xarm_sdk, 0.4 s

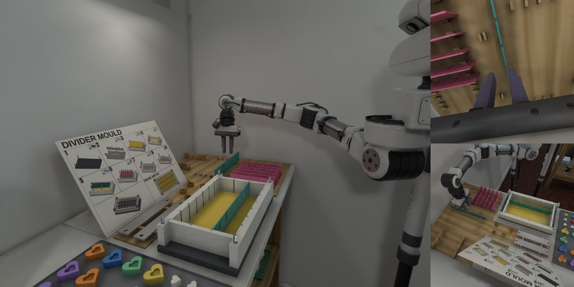R 800 -265 102, 0 1 -100, 100 0 0, 22. Base. Camera 401 711 397, 42 -88 -24, -91 -42 -3
arm.set_servo_cartesian([799.7, -264.9, 102.4, 179.9, -0.4, 90.0])
arm.set_gripper_position(173)
base.move(0.0, 0.0, 0.0)

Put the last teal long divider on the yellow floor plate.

arm.set_servo_cartesian([806.0, -288.4, 76.2, 179.8, -0.1, 89.9])
